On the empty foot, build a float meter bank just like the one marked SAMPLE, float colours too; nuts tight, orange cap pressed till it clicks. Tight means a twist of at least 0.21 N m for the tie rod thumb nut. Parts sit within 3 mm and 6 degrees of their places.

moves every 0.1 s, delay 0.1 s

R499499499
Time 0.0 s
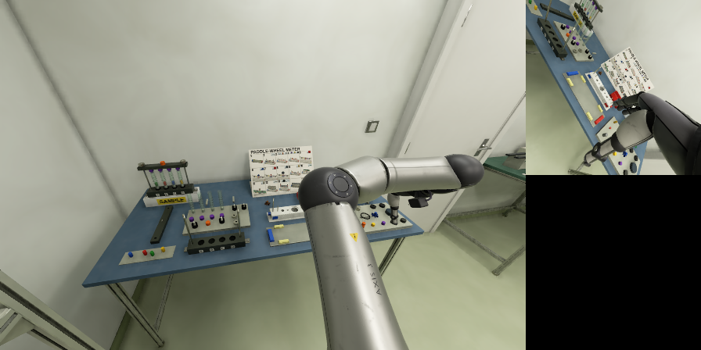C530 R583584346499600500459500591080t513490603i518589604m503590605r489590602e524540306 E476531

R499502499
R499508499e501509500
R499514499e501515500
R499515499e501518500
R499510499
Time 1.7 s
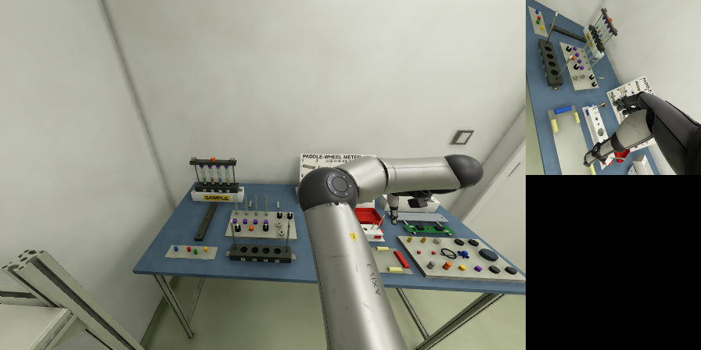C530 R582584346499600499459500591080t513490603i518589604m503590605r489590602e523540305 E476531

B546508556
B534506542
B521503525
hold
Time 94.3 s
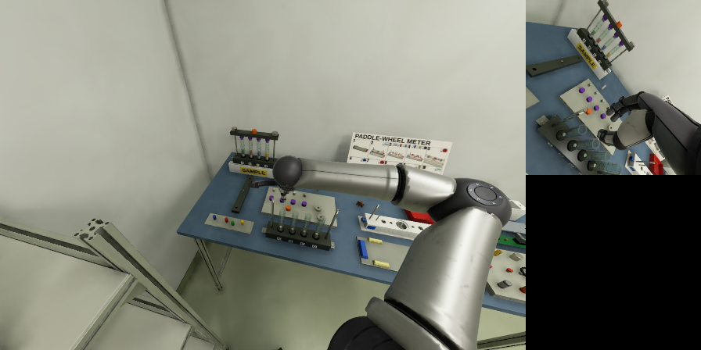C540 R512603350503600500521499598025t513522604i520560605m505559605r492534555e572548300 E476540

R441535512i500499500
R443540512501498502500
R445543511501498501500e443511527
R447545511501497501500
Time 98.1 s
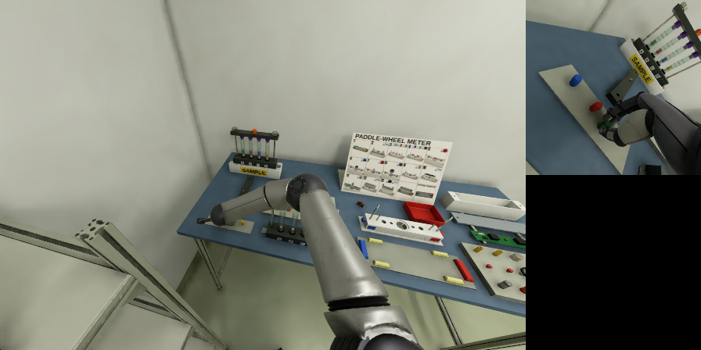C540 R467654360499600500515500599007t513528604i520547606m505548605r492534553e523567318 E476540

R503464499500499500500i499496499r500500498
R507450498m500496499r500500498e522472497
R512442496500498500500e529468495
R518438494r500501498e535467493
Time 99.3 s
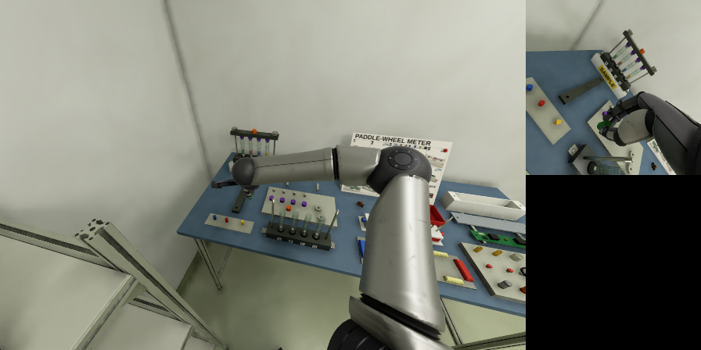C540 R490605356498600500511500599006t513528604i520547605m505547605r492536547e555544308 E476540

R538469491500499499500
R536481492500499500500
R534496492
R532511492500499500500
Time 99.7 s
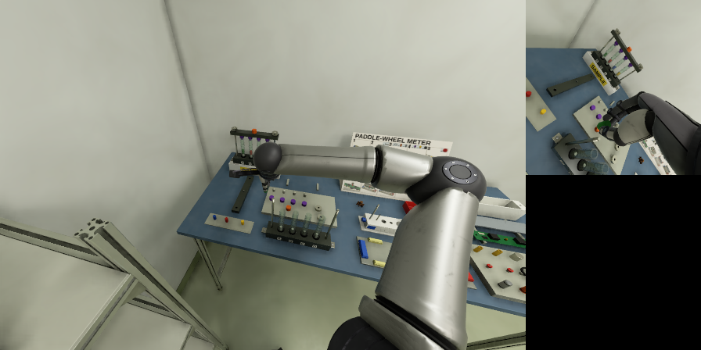C540 R504595353498600500509500600006t513528604i520547605m505547605r492536547e572546300 E476540

R531527493500499499500
R529541493
R525545494500499499500
R517541496
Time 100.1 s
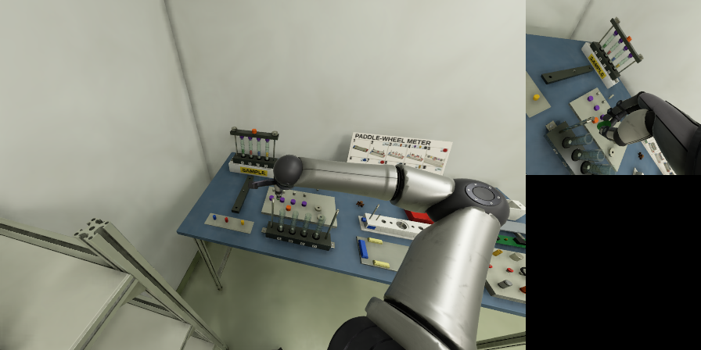C540 R514606350499600500508500600006t513528604i520547605m505547605r492536547e581555296 E476540

R509529497500499500500
hold
R500506499
R499501499
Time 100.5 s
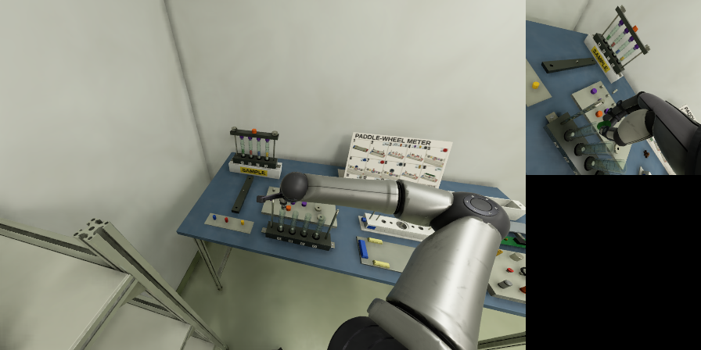C540 R517613350499600500507500600006t513528604i520547605m505547605r492536547e583558295 E476540

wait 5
R498499500
hold
hold
hold
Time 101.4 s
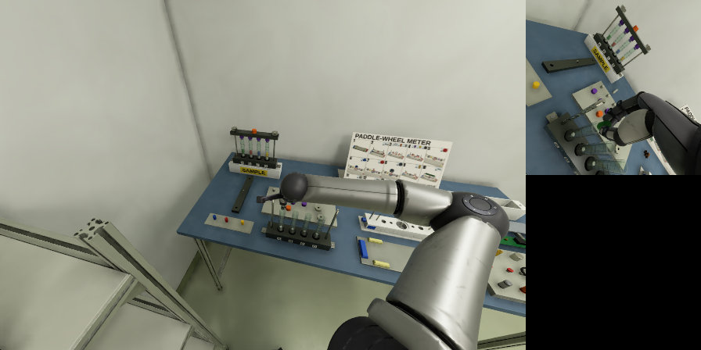C540 R517613350499600500507500600006t513528604i520547605m505547605r492536547e583558295 E476540

hold
R500500499
R500501498
R501503498m500495498
R500505499
R500506499i500497500
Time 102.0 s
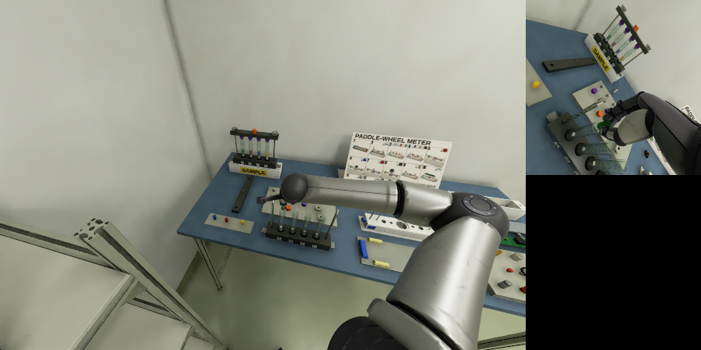C540 R517614350499600500507500600006t513528604i520547605m505547605r492536547e583558295 E476540

R499506499
R499506499
R499507499
hold
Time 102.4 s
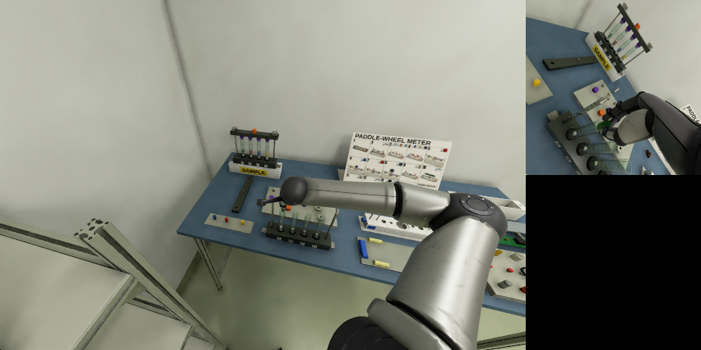C540 R517616350499600500507500600006t513528604i520547606m505547605r492536547e583559295 E476540

R499503500
hold
hold
R499500499
hold
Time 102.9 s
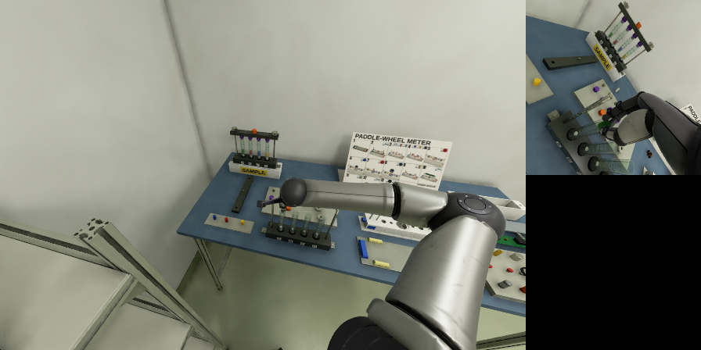C540 R517618350499600500507500600006t513528604i520547606m505547605r492536547e583559295 E476540

Rt500506498i499498499m499496498
R499499499500499500500t500502500i500499500m500499500
R499499499500498500500t500499500i500501500m500501500
Rt500498500i500502500m501502500
Rt500497500i500504500m500503500
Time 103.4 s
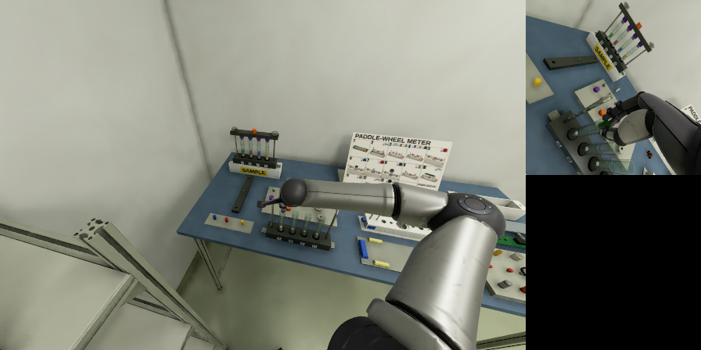C540 R517618350499600500506500600009t513526605i520547606m505548606r492536547e583559295 E476540

Rt500496500i500505500m500504500
Rt500494500i500510500m500508500r500499504
Rt500497500i500508500
Ri500505499r500499504
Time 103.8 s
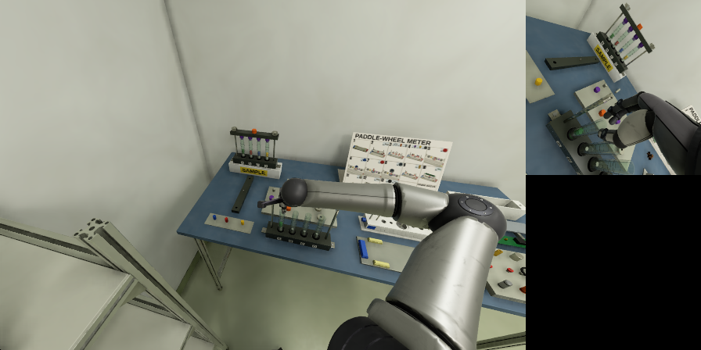C540 R517618350499600500505500600018t512522605i520553606m505553605r492536548e583559295 E476540

Ri500501499r500499504
Rr500499504
R497493500r500499503
R494481501
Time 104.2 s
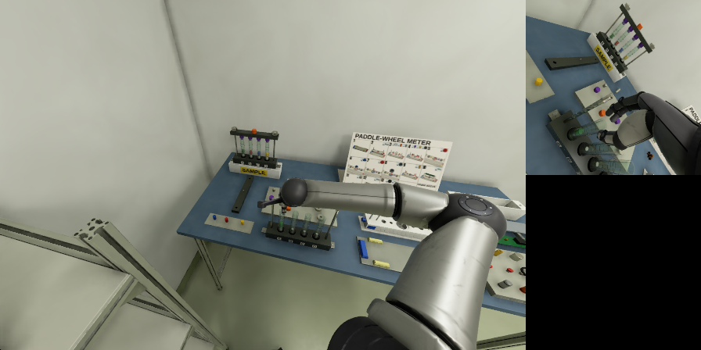C540 R517618350499600500505500600024t512521605i520558605m506557605r492534554e583559295 E476540

R487466503t500499500i500501500m500502500r500500501
R478454505e484477508
R470453506
R466459507t500499500
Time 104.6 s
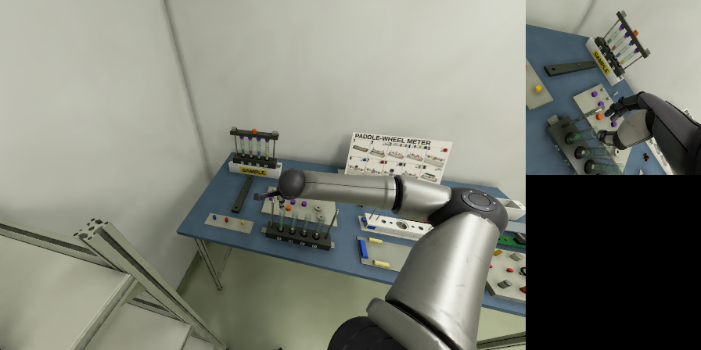C540 R512607351499600500505500600026t512520605i520559605m506559605r492534555e579553297 E476540

R464472508
R462483509
R459495509500501500500
R456506510
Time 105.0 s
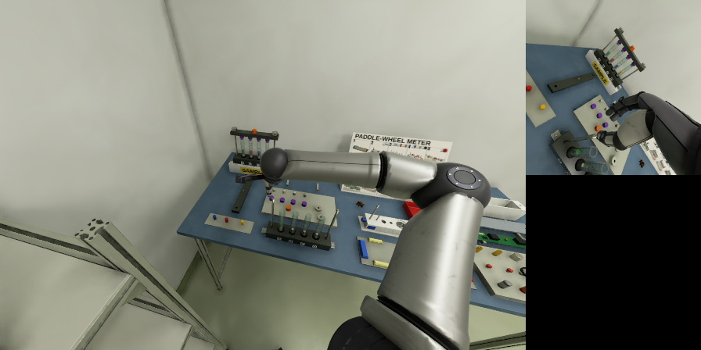C540 R501598354499600500505500600027t512520605i520559605m506559605r492534555e567544302 E476540

R454516510
R453526511e454502522
R453534510
R455541510
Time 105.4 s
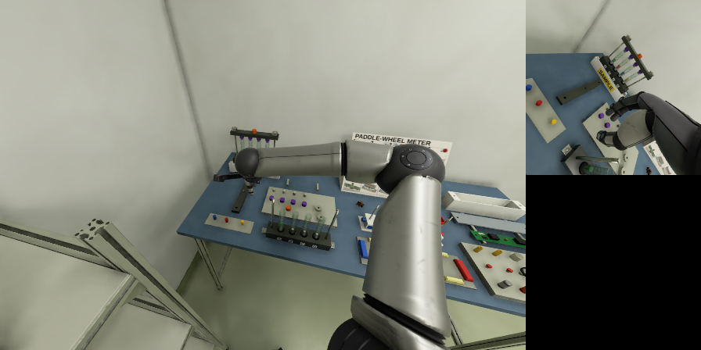C540 R486604358499600500506500600027t512520605i520559605m506559605r492534555e551543309 E476540

R457547509
R460551509
R464555508e456528514
R468558508e459534512
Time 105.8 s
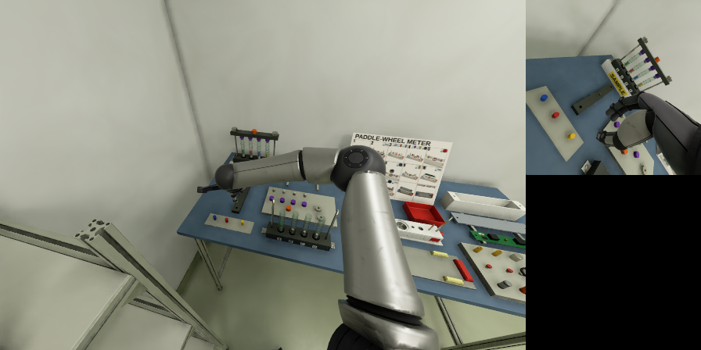C540 R472620361499600500506500600027t512520605i520559605m506559605r492534555e535550315 E476540

R471559507e462538510
R474559506
R479554504
R486545502
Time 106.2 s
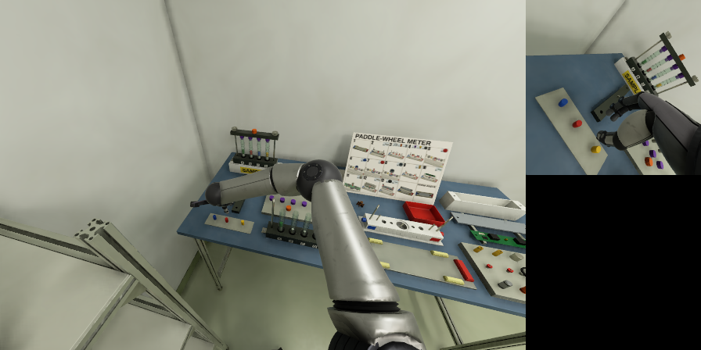C540 R462639364499600499506501600027t512520605i520559605m506559605r492534555e523562317 E476540

R493530501
R498516500
hold
hold
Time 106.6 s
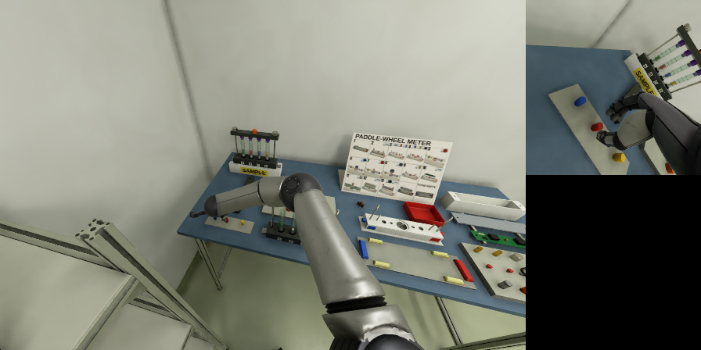C540 R460649364499600500506500600027t512520605i520559605m506559605r492534555e519566317 E476540

hold
hold
hold
R500498499
R501498499
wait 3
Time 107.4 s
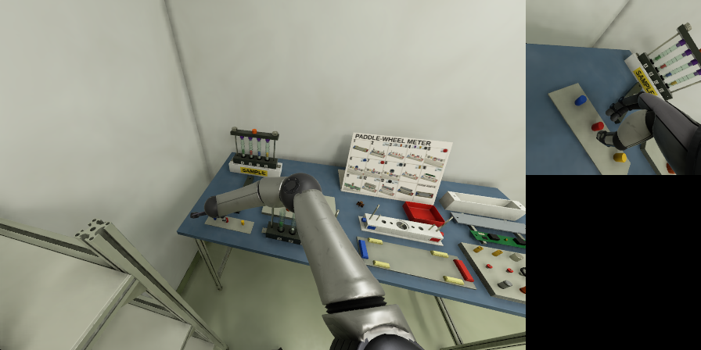C540 R460649364499600500506500600027t512520605i520559605m506559605r492534555e519566318 E476540

hold
R499508499500501500500t500506500i500496500m500495500
R499515499
R499516498i500496500m500494500
Rt500505500i500496500m500494500
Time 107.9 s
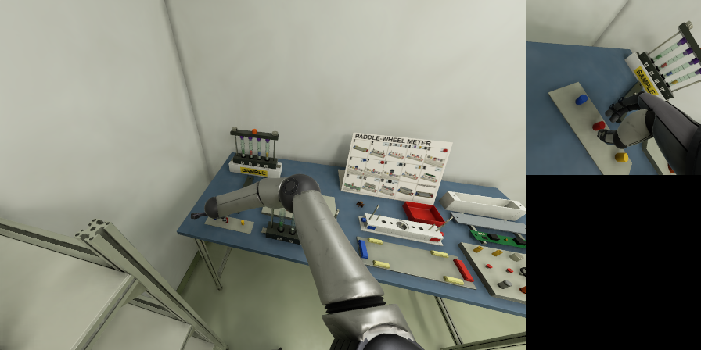C540 R460652365499600500507500600018t512524605i520555605m506555605r492534555e518569318 E476540

Rt500505500i500496500m500494500
Rt500505500i500495500m500494500
R499499499t500505500i500495500m500494500
Rt500500499i500495500m500499499
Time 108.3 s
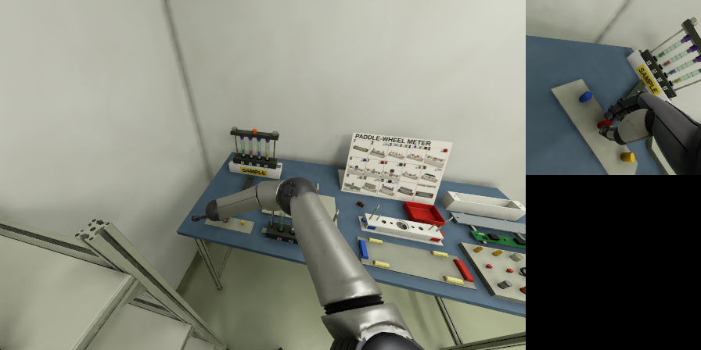C540 R460654364499600500507500600008t513528605i520550605m506549606r492534555e518569317 E476540

Rt500500499
Rt501508498i499499499m499496498
Rt501512497i499499499m499494498r500500498
Rt501510498
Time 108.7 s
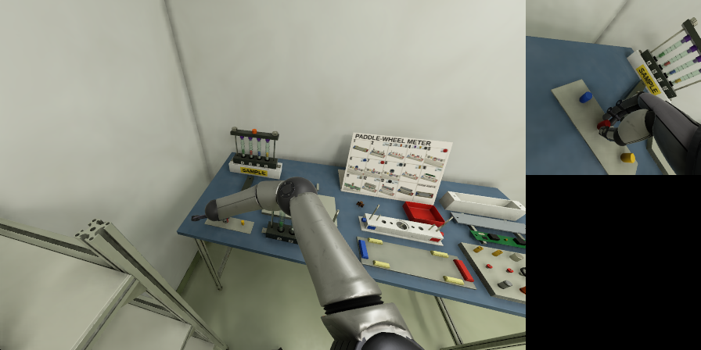C540 R460654364499600500507500600008t512528605i521548606m506548605r492534555e518569317 E476540

R502493498t501507498i499496499m500496499r500500498
R506482498r500500498e513489501
R514468496t500507498r500500498e522480502
R524456493
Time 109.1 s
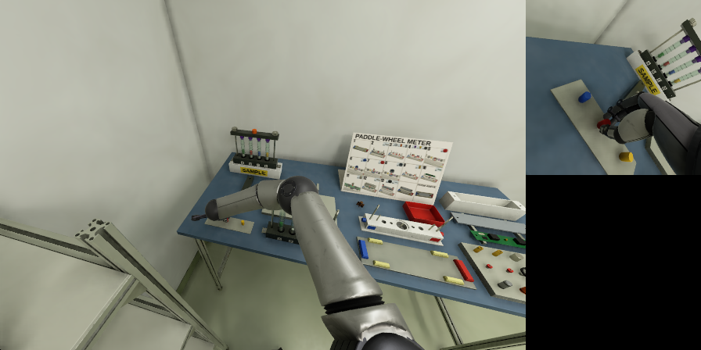C540 R461651364499600500507500600006t513530605i520549606m505547606r492534552e521566318 E476540

R532448490r500500498
R538445489t500508497m500496498r500500498
R541445488t500509497i499495498m500495498
R543445488t500510497r500501498e554470486
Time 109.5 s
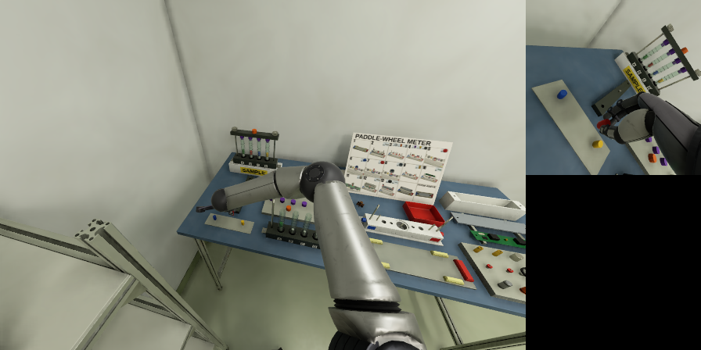C540 R471635362498600500507500600006t513530604i520549606m505547606r492534550e535554316 E476540

R543445487e555475483
R544446487r500501498e555479479
R544447487e554483476
R545450487e553489474
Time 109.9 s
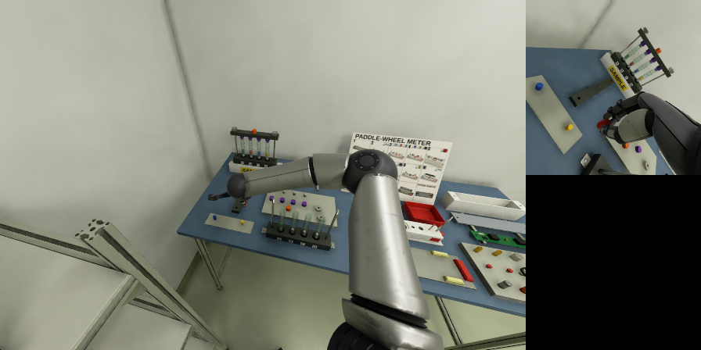C540 R485617358498600500507500600005t512530605i520549605m506547606r492535548e554546310 E476540

R545455486e552496473
R545462487
R546472487
R547483488
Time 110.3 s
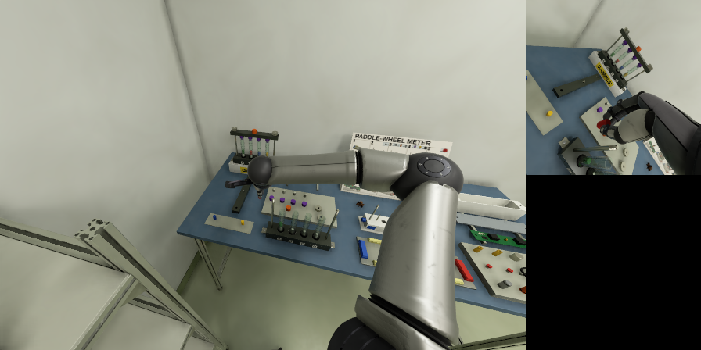C540 R500602354498600500507500600005t512530605i520549605m506547606r492535547e570546301 E476540

R549496487
R551507487
R549518487
R542527489
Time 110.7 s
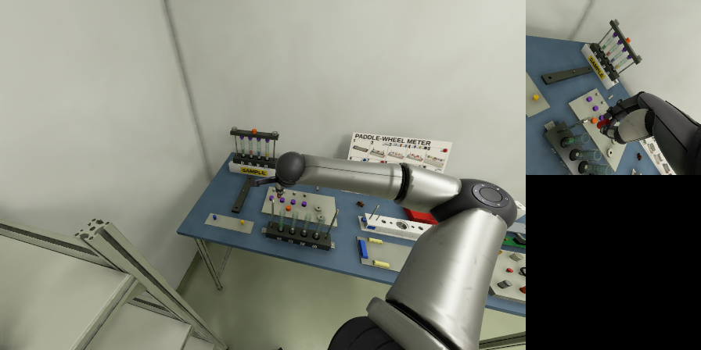C540 R517601350498600500507500600005t512530605i520549605m506547606r492535547e586557292 E476540

R530531491
R518532494
R508526497
hold
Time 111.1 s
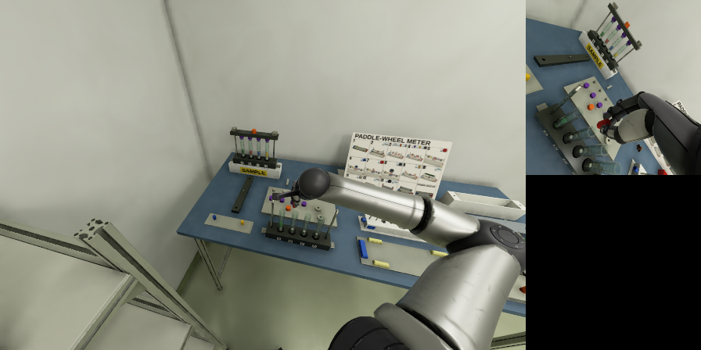C540 R527610347498600500507500600005t512530605i520549605m506547606r492535547e591568287 E476540

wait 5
R499500500
hold
hold
hold
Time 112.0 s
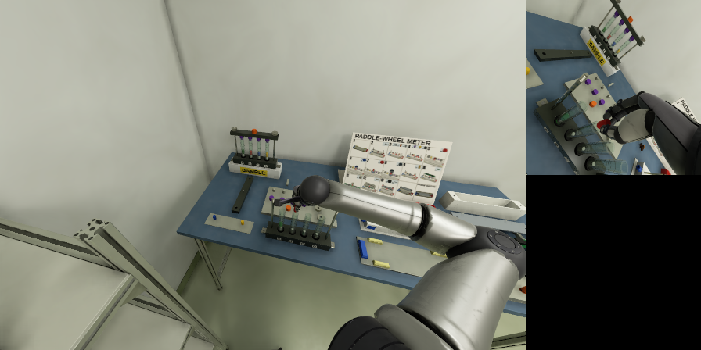C540 R528614347499600500507500600005t512530605i520549605m506547606r492535547e592570286 E476540

hold
R499500499
R500502499
R500504499
R500505499
R500506499
R499506500
